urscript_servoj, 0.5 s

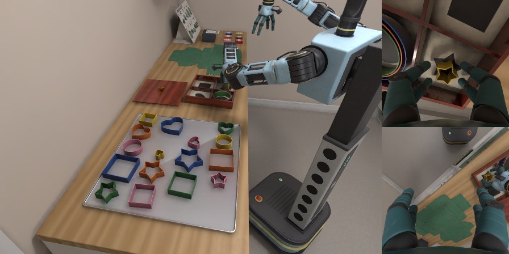R joints 96 30 -68 73 -93 115 134, 540 -181 1161, 0 0 -100, 0 100 0, 112, tips 19 -66 131, 19 66 131, -19 66 131, -19 -66 131. L joints 62 14 -64 66 -123 95 12, 554 78 890, 1 0 -100, 84 -55 0, 53, tips 18 34 131, 19 -35 131, -19 -34 131, -19 34 131. Torso joints 729. Base. Camera -300 1040 1589, 61 -49 -63, -63 -77 0
servoj([1.6715, 0.5221, -1.1813, 1.2795, -1.6156, 2.0153, 2.3357]) # right
rq_move(0) # right
set_thumb([0.019, -0.066, 0.131]) # right
set_index([0.019, 0.066, 0.131]) # right
set_middle([-0.019, 0.066, 0.131]) # right
set_ring([-0.019, -0.066, 0.131]) # right
servoj([1.0860, 0.2370, -1.1121, 1.1556, -2.1409, 1.6502, 0.2026]) # left
rq_move(134) # left
set_thumb([0.018, 0.034, 0.131]) # left
set_index([0.019, -0.035, 0.131]) # left
set_middle([-0.019, -0.034, 0.131]) # left
set_ring([-0.019, 0.034, 0.131]) # left
set_torso([0.729])
set_base([0.000, 0.000, 0.0000])

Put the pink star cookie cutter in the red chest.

servoj([1.1377, 0.2641, -1.0837, 1.2229, -2.1003, 1.7352, 0.2279]) # left
rq_move(133) # left
set_thumb([0.018, 0.035, 0.131]) # left
set_middle([-0.019, -0.035, 0.131]) # left
set_base([0.000, 0.000, -0.0005])
